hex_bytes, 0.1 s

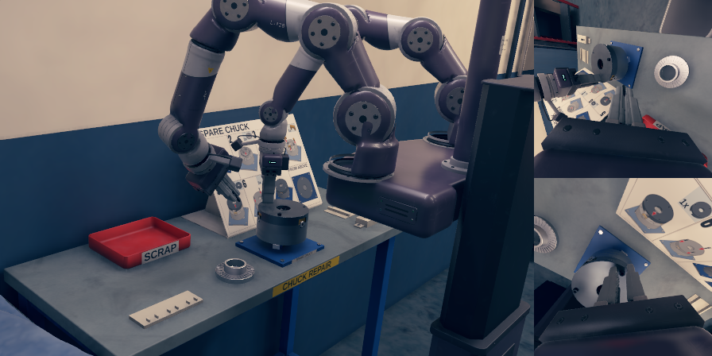R 37 493 1387, 0 100 0, -8 0 100, 17. L -50 425 1203, 47 71 53, -47 71 -53, 4. Base. Camera 616, 2 30 95, 100 -7 0

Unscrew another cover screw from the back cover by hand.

8068018017FC803814D2A800800800800800800FFF800800800
